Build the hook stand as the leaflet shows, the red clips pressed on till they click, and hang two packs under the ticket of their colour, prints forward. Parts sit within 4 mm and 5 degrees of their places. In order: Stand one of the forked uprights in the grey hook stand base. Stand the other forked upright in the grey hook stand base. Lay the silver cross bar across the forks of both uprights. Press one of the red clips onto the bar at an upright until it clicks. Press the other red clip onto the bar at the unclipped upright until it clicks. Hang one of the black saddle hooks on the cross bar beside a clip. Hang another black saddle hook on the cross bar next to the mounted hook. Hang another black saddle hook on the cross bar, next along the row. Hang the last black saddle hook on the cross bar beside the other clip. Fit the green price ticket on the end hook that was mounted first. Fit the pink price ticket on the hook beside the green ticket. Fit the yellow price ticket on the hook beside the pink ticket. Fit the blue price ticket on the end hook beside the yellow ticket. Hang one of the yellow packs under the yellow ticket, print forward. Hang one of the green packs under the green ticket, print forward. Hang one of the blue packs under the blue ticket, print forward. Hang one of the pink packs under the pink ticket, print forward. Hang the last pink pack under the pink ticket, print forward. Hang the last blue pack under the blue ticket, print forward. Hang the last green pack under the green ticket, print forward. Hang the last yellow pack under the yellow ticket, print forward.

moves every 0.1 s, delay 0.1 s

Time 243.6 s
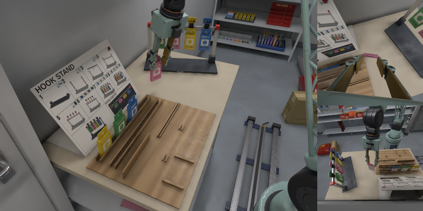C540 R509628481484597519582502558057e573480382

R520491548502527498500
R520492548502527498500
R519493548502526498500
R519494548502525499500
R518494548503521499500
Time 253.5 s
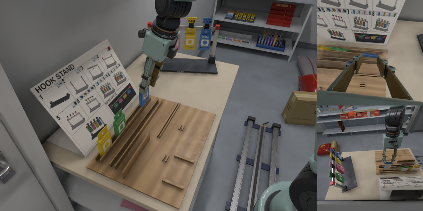C540 R502632445476596512553502585057e576473364

R537494541502518498500
R537493541502519498500
R537493541502518498500
R538494541501518498500
R537494542501518498500
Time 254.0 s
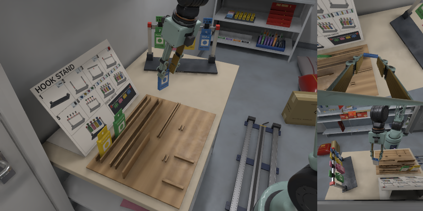C540 R520629464481597518575502566057e582473370

R537494542502518498500
R536494541502518498500
R536494542502518498500
R536495544502518498500
R536495543502518498500
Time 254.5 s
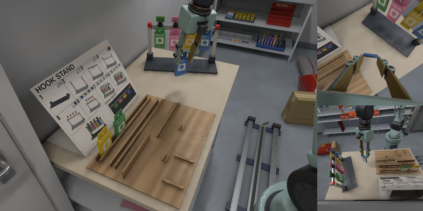C540 R542625489489597523593502536057e587476379

R536495543502519498500
R536494543502519498500
R535494543502518498500
R534495544502516498500
R532495544502515498500
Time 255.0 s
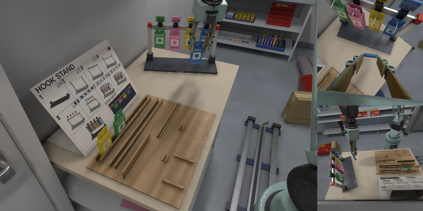C540 R559622509497597525600502507057e590481391

R526497542502511498500
R518498538502507498500
R510499530
R503500521
R500500512
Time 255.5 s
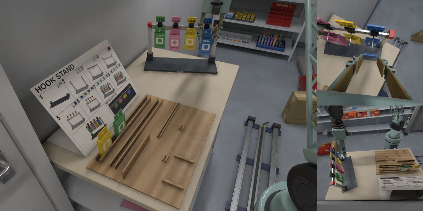C540 R570621529502597525600500493057e591487404

R500501506
R500500502
hold
hold
hold
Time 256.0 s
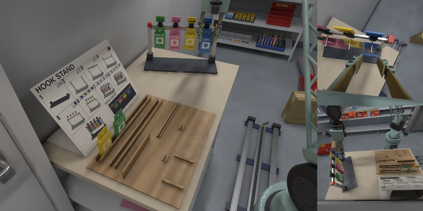C540 R570621530502596526600500493057e591488404

hold
R500500504
R500500508
R500501512
R501501513
R501501512
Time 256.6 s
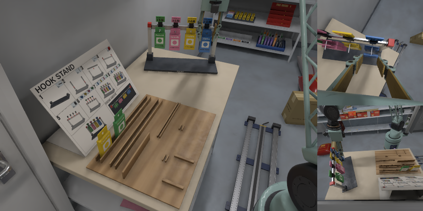C540 R570621535502597526600500493057e591490408

R500502509
R500502504
hold
hold
hold
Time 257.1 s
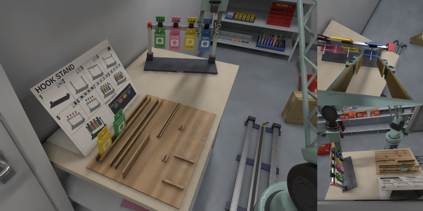C540 R570622537502596526600500493057e591491409

hold
R500500500500500500514
R500500500500500500509
hold
hold
hold
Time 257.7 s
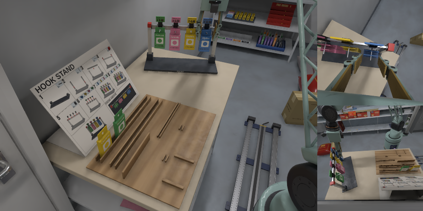C540 R570622537502596526600500493067e591491409

hold
R500499500
R500496495
R499493490
R496493485
R492495482
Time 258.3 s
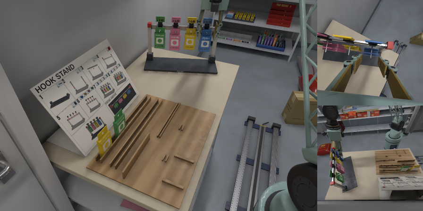C540 R570620533502596527600500493067e591489406

R485497474500499500500
R478499465499497500507
R472501459499494500500
R470501456499491500500
R469501454499488500500
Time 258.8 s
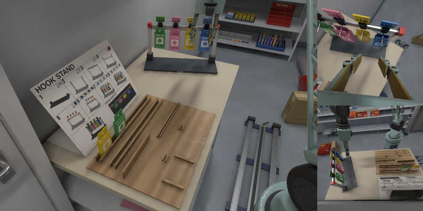C540 R557619515500596528600499501073e588481392

R469501454498486500500
R469502455498485501500
R469502455498485501500
R469502455497486501500
R468502455497486501500
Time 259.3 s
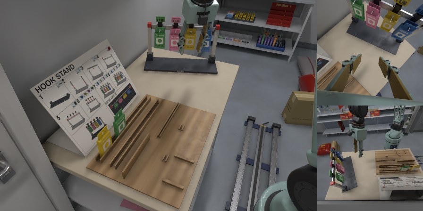C540 R539620488493596527596498529073e585475376

R469503455498485501500
R468503455498485501500
R468504455498485501500
R468505455497485501500
R468505454497485501500
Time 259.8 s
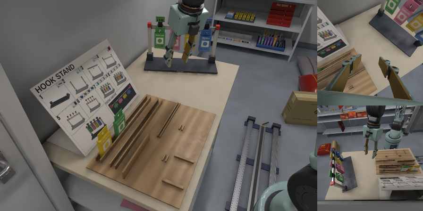C540 R522622464487596524584498554073e583471364

R468504455497485501500
R468504455498485501500
R468505455498485501500
R468505455497485502500
R468505455497485502500
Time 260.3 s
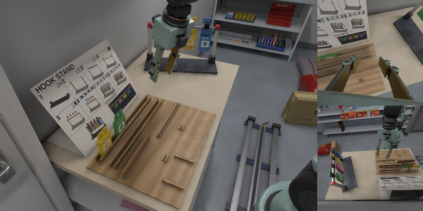C540 R506625442483596520569498572073e581469354

R468504455498485501500
R468505454498485501500
R468505455497486501500
R468505456497487502500
R468506455497489502500
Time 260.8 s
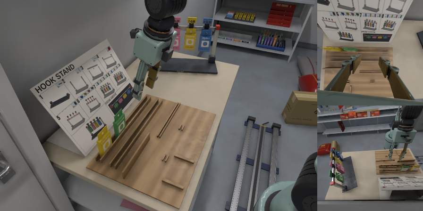C540 R489627418479597515549497587073e576469348

R469506457497492501500
R474506464497495501500
R481506474
R489506484
R494507493
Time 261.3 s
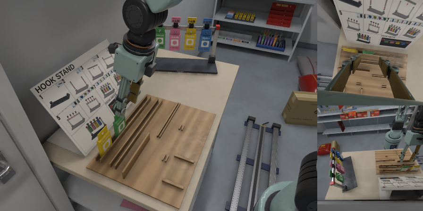C540 R478630401478597512542498591073e571470344

R498506498
R499504499
R499502500
hold
hold
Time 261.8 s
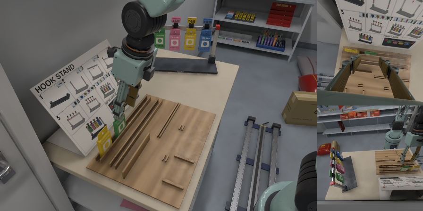C540 R477632401477597510542500591073e570470345

hold
R499504500
R498509501
R496516502
R495520503
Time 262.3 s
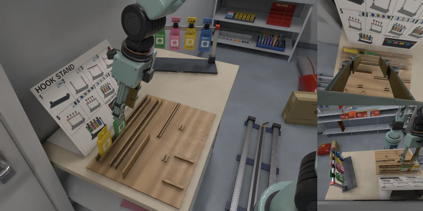C540 R476637401477597510542501591073e567471347

R494522503
R495521502
R496517502
R498512501
hold
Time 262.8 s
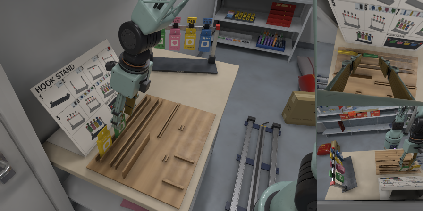C540 R474646402477597510542501591074e559475352

R500501500
hold
R499500500501500500477
hold
hold
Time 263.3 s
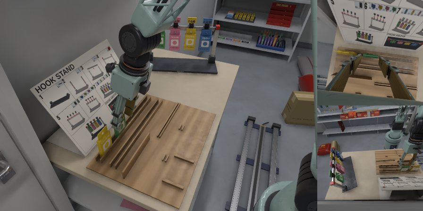C540 R473646402477597511542500591064e558475352

hold
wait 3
R500500500500500500490
hold
hold
hold
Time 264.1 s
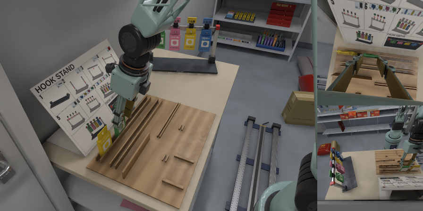C540 R473646402477597511542500591057e558475352

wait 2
R500494500
R500486500
R500478500
R501477502
R503482512
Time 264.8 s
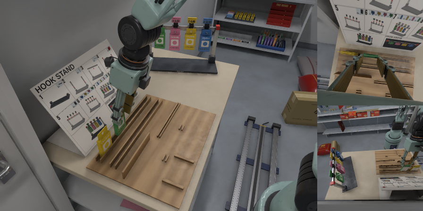C540 R474638403477597511542500591057e564472349

R506489524500501500500
R510494537499504500500
R512493546500508500500
R514492552501512500500
R514492553502516499500
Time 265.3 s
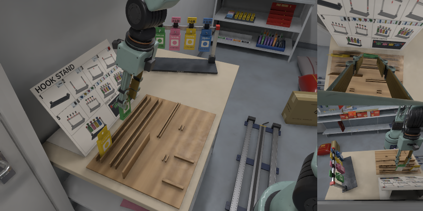C540 R480633425477597512553502585057e566473356

R515492553502518499500
R514493553502518499500
R514494554503518499500
R514494554503517499500
R515493554503518499500
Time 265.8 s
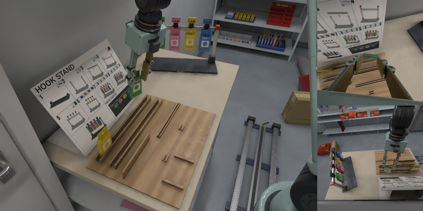C540 R488629454483597518577502564057e566476367

R515494554502518499500
R514494553502518499500
R514494554503518499500
R514494553503517499500
R514495553503517499500
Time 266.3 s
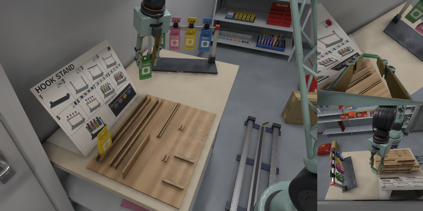C540 R495626479489597522592501539057e564482381

R513495554502518499500
R512495555502518499500
R512495554503517499500
R512495554503517500500
R512495554503516500500
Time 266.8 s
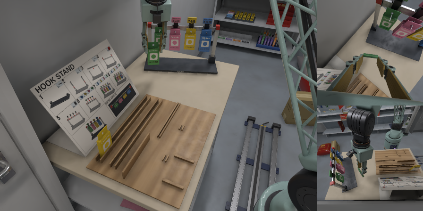C540 R502623508498597523600501508057e561491397

R512497554503513499500
R510497549503509499500
R508497542503505500500
R504499532503502500500
R502500521
